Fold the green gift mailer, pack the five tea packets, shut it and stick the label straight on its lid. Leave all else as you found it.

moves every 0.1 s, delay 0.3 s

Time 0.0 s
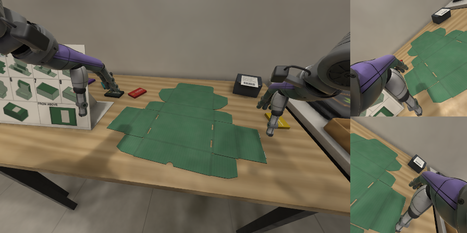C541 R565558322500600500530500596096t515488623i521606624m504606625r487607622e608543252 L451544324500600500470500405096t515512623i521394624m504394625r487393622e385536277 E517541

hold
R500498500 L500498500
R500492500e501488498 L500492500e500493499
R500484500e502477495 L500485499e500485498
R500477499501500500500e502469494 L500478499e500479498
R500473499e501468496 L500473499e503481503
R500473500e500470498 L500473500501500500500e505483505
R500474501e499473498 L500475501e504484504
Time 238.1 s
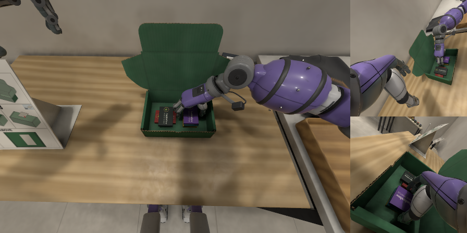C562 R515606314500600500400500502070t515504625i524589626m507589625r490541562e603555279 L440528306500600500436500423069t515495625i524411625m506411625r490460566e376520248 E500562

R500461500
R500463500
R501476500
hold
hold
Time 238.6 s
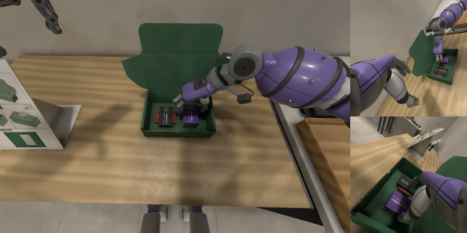C562 R515596314500600501400500502069t515505625i524589626m507589625r490540566e604551280 L440528306500600500436500423069t515495625i524411625m506411625r490460566e376520248 E500562

hold
R499498501 L500498500
R499492501e497499499 L500492499e501497503
R499484501e495495496 L500484499501500500500e501491504
R500477501501500500500e495489495 L500477500e502484503
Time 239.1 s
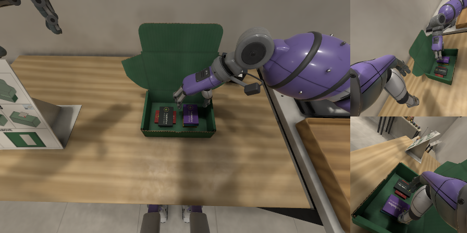C562 R515590314500600500400500502069t515505625i524589626m507589625r490540566e604548281 L440528306500600500436500423069t515495625i524411625m506411625r490460566e376520248 E500562

R500471501e495486496 L500471500e503483508
R500472501e495485496 L500471499e504484509
R500474500e495483495 L500475499501500500500e503482504
R500476500501500500500e495481495 L500476499e502480500
R500478500e496481494 L500478499e502480500
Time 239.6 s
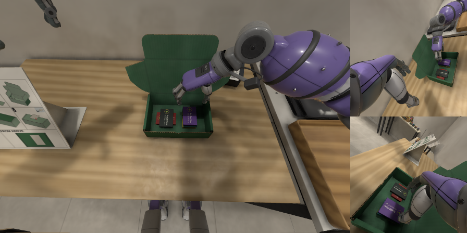C562 R515588317500600501400500502069t515505625i524589626m507589625r490540566e602553282 L440526308500600501436501423069t515495625i524411625m506411625r490460566e377524253 E500562

R500478500e495480494 L500478500e503480499
R500481500e495480493 L500480500e503480498
R500479500e494480493 L500478500e504480499
R500481499e493482492 L500481500e504482499
R500486499499500500500e492484490 L500486501499500500500e504484497
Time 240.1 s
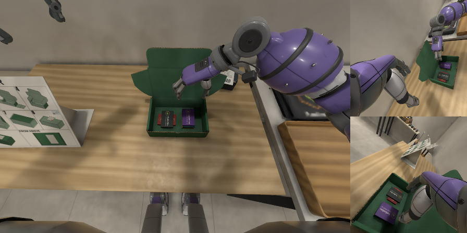C562 R515589322500600502400500502069t515505625i524589626m507589625r490540566e600557285 L440527313500600501436501423069t515495625i524411625m506411625r490460566e379527260 E500562

R500494499498500500500e491490489 L500494502e504488495
R500501499e493498493 L500501503499500500500e503496498
R500504499
hold
L500497499
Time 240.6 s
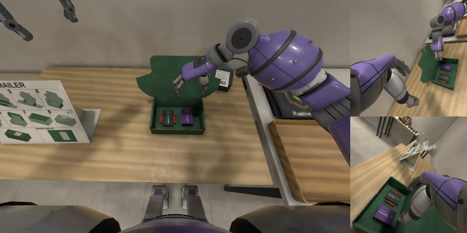C562 R515594330500600500400500502069t515505625i524589626m507589625r490540566e596560288 L440532322500600501436501423069t515495625i524411625m506411625r490460566e381530266 E500562

hold
R504497499502498500500t500498500i500502500m500502500 L501502500501503500500t500502500i500499500m500499500
R514494498506493502500 L504510501503509501500
R524491497509489503500t500497500i500503500m500504500 L507518501506515501500t500502500i500498500m500498500
R529490497511487503500 L508521501507518501500
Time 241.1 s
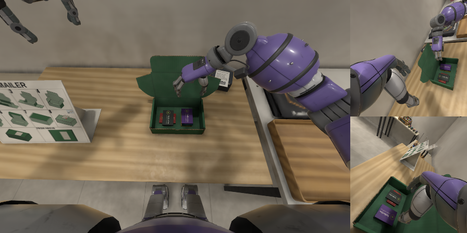C562 R516594330500600501400500501070t515505625i524589626m507589625r490540566e596561287 L440533322500600500435500424069t515495625i524411625m506411625r490460566e381531266 E500562

R529490497511486503500t500496500i500503500m500504500 L509522501507519500500t500502500i500498500m500498500
R528491498511486504500 L509522501507518500500
R527491498511487504500t500496500i500504500m500503500 L508521502507517501500t500502500i500498500m500498500
R528490497511487504500 L507521502507518501500
R529490497511487503500t500497500i500504500m500503500 L508521501507519500500t500502500i500498500m500498500
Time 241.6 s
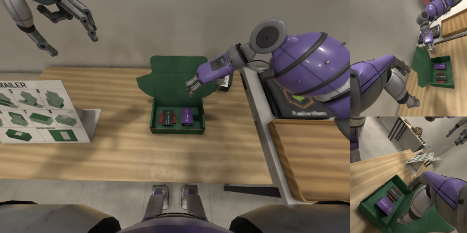C562 R527590329493598517402496481078t515500625i524593626m507594625r490540566e604558280 L444542323501599510417506444074t515498625i524409625m506408625r490460566e380534262 E500562

R528490497511487503500 L508521502507518500500
R528490497511487503500t500496500i500503500m500504500 L508521502507518501500t500502500i500498500m500498500
R528490497511487503500 L507521502507517501500
R524492498509489503500 L507521501507517501500t500502500i500498500m500498500
R513495499505493502500 L507521501507518501500
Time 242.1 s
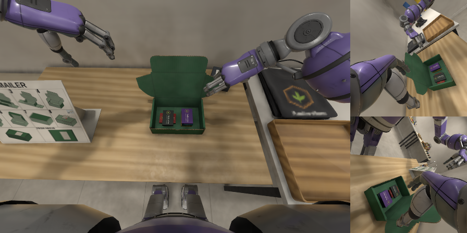C562 R542584328480592533410496457087t515496625i524598626m507597625r490540566e614553269 L448554325505597522404510475079t515500625i524406625m506406625r490460566e380539260 E500562

L507521501507518501500t500502500i500498500m500498500
L507522503507518501500
L507521503506518501500t500502500i500498500m500498500
L508522502506518501500
L507522501507518500500t500502500i500498500m500498500
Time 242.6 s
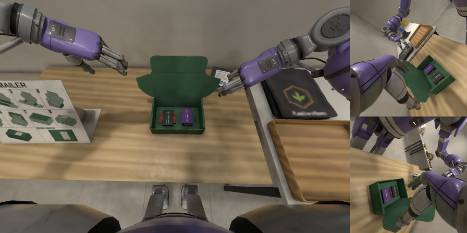C562 R549582328472587540416498445092t515493625i524600626m507600625r490540566e618550263 L453566326513594533401510511085t515503624i524403625m506403625r490460566e382547261 E500562

L507523501507518501500
R500500500 L507522502507518501500t500502500i500498500m500498500
L507522503507518501500t500501500
L506519503506515501500
L503510502503508500500
